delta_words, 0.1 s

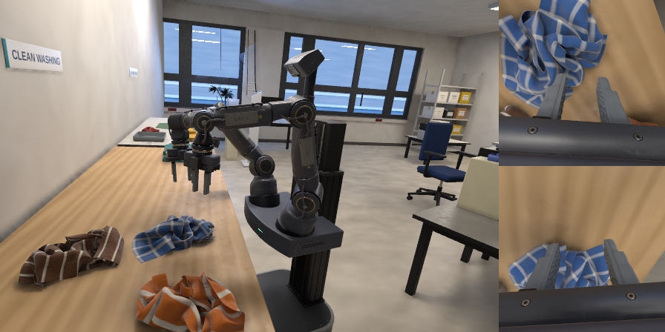R -243 374 1058, 10 98 -19, 90 -1 44, 48. L -137 338 861, -1 100 -3, 90 0 -44, 33. Base. Camera 1318, 2 28 96, 100 -7 0

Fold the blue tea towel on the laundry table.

R left 8 down 18 near 25 tipaway 3 cw 3 tipleft 2 close 2 L right 23 down 12 away 2 tipaway 1 cw 8 tipright 1
